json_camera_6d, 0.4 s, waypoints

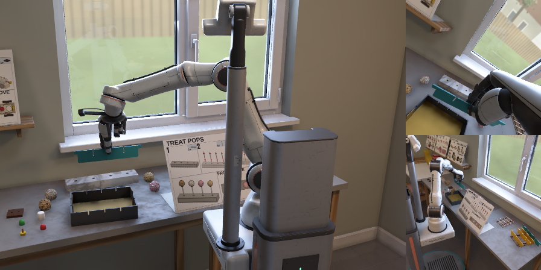R -376 55 1714, -5 92 40, -27 -40 88, 0, tips 19 58 175, 34 71 177, 11 74 177, -14 61 80, -31 60 72. Base. Camera 832, 2 -95 -30
{"arm": {"position": [-0.376, 0.055, 1.714], "rotation": [-0.961, 0.067, -0.269, -0.273, -0.396, 0.877], "gripper": 0.000, "thumb": [0.019, 0.058, 0.175], "index": [0.034, 0.071, 0.177], "middle": [0.011, 0.074, 0.177], "ring": [-0.014, 0.061, 0.080], "little": [-0.031, 0.060, 0.072]}, "base": [0.000, 0.000, 0.000]}

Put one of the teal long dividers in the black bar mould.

{"arm": {"position": [-0.406, 0.141, 1.721], "rotation": [-0.967, 0.061, -0.249, -0.252, -0.406, 0.878], "gripper": 0.000, "thumb": [0.023, 0.089, 0.161], "index": [0.029, 0.055, 0.169], "middle": [0.007, 0.058, 0.168], "ring": [-0.014, 0.062, 0.079], "little": [-0.031, 0.060, 0.073]}, "base": [0.000, 0.000, 0.000]}
